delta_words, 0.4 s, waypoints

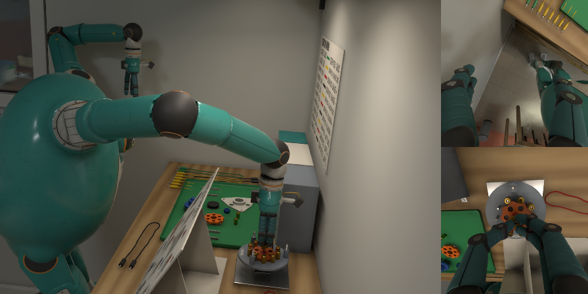R 154 588 1066, 1 100 4, -10 4 -99, 0, tips 0 -8 145, 12 9 146, -12 9 147. L -311 392 1759, 0 100 0, 34 0 -94, 126, tips 0 75 145, 12 -74 147, -12 -74 147. Base. Camera 691, 2 31 95, 100 -7 0

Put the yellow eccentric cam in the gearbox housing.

R down 18 tipaway 0 close 1t500512495i500491496m500490496 L right 0 B500500500
